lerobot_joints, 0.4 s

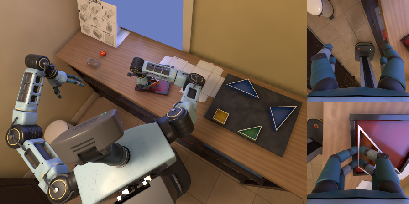R joints 48 47 -49 107 -118 104 -92, 467 -234 74, 4 -4 -100, 74 -67 6, 0, tips 19 -5 130, 19 8 130, -19 8 131, -19 -6 130. L joints 97 25 -76 68 -91 109 -47, 559 149 269, 0 0 -100, 0 -100 0, 112, tips 19 66 131, 19 -66 131, -19 -66 131, -19 66 131. Torso joints 687. Base. Camera -87 -140 963, 43 -8 -90, -47 -87 -15
{"right_j1.pos": 47.8, "right_j2.pos": 47.2, "right_j3.pos": -49.0, "right_j4.pos": 106.9, "right_j5.pos": -118.0, "right_j6.pos": 104.2, "right_j7.pos": -92.4, "right_grip.pos": 0, "right_thumb_x.pos": 18.6, "right_thumb_y.pos": -5.1, "right_thumb_z.pos": 129.7, "right_index_x.pos": 18.6, "right_index_y.pos": 8.2, "right_index_z.pos": 130.2, "right_middle_x.pos": -18.6, "right_middle_y.pos": 7.8, "right_middle_z.pos": 130.5, "right_ring_x.pos": -18.6, "right_ring_y.pos": -5.6, "right_ring_z.pos": 130.1, "left_j1.pos": 97.1, "left_j2.pos": 25.0, "left_j3.pos": -75.5, "left_j4.pos": 67.7, "left_j5.pos": -90.7, "left_j6.pos": 108.6, "left_j7.pos": -46.6, "left_grip.pos": 100, "left_thumb_x.pos": 18.6, "left_thumb_y.pos": 66.1, "left_thumb_z.pos": 131.0, "left_index_x.pos": 18.6, "left_index_y.pos": -66.1, "left_index_z.pos": 131.0, "left_middle_x.pos": -18.6, "left_middle_y.pos": -66.1, "left_middle_z.pos": 131.0, "left_ring_x.pos": -18.6, "left_ring_y.pos": 66.1, "left_ring_z.pos": 131.0, "t1.pos": 686.9, "forward.pos": 0.0, "left.pos": 0.0, "turn_left.pos": 0.0}

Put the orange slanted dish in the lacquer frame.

{"right_j1.pos": 48.1, "right_j2.pos": 46.4, "right_j3.pos": -49.6, "right_j4.pos": 106.4, "right_j5.pos": -118.4, "right_j6.pos": 104.1, "right_j7.pos": -92.6, "right_grip.pos": 0, "right_thumb_x.pos": 18.6, "right_thumb_y.pos": 21.9, "right_thumb_z.pos": 110.7, "right_index_x.pos": 18.6, "right_index_y.pos": -33.2, "right_index_z.pos": 93.6, "right_middle_x.pos": -18.6, "right_middle_y.pos": -34.4, "right_middle_z.pos": 93.0, "right_ring_x.pos": -18.6, "right_ring_y.pos": 33.4, "right_ring_z.pos": 93.8, "left_j1.pos": 97.1, "left_j2.pos": 25.0, "left_j3.pos": -75.5, "left_j4.pos": 67.7, "left_j5.pos": -90.7, "left_j6.pos": 108.6, "left_j7.pos": -46.6, "left_grip.pos": 100, "left_thumb_x.pos": 18.6, "left_thumb_y.pos": 66.1, "left_thumb_z.pos": 131.0, "left_index_x.pos": 18.6, "left_index_y.pos": -66.1, "left_index_z.pos": 131.0, "left_middle_x.pos": -18.6, "left_middle_y.pos": -66.1, "left_middle_z.pos": 131.0, "left_ring_x.pos": -18.6, "left_ring_y.pos": 66.2, "left_ring_z.pos": 131.0, "t1.pos": 687.0, "forward.pos": 0.1, "left.pos": 0.0, "turn_left.pos": 0.0}
